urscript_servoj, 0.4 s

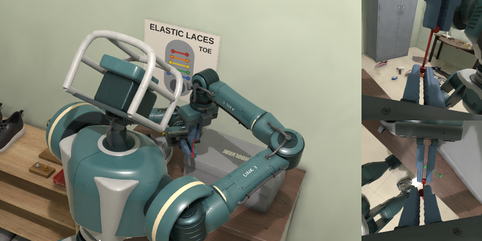R joints 106 10 -79 99 -74 93 12, 360 56 271, 2 14 -99, 98 -17 0, 8. L joints 52 47 -60 98 -29 75 -86, 368 67 196, -46 -88 -5, -89 47 0, 8. Torso joints 404. Base. Camera -547 -762 1113, 60 58 -54, 72 -69 7
servoj([1.8427, 0.1799, -1.3799, 1.7312, -1.2910, 1.6219, 0.2076]) # right
rq_move(237) # right
servoj([0.9054, 0.8182, -1.0508, 1.7019, -0.5017, 1.3043, -1.4995]) # left
rq_move(238) # left
set_torso([0.404])
set_base([0.000, 0.000, 0.0000])

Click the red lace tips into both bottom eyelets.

servoj([1.8435, 0.1787, -1.3798, 1.7313, -1.2908, 1.6220, 0.2090]) # right
rq_move(240) # right
servoj([0.9049, 0.8196, -1.0503, 1.7036, -0.5012, 1.3041, -1.5001]) # left
rq_move(243) # left
set_base([-0.017, 0.033, 0.1238])
